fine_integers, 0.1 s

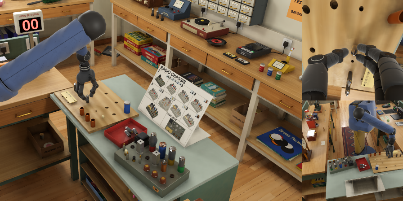R 654 -547 64, 5 -5 -100, -71 70 -7, 20, tips 0 -22 177, 15 20 178, -15 20 179. Base. Camera -1025 -982 1127, 85 3 -53, 8 -99 6
65425,-54679,6365,-11951,28726,-995,1978,0,-2183,17651,1517,2044,17825,-1517,2045,17854,0,0,0

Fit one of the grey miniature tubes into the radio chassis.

65414,-54678,6373,-11949,28725,-990,1103,0,-1698,17650,1517,1555,17823,-1517,1458,17851,-2,0,2
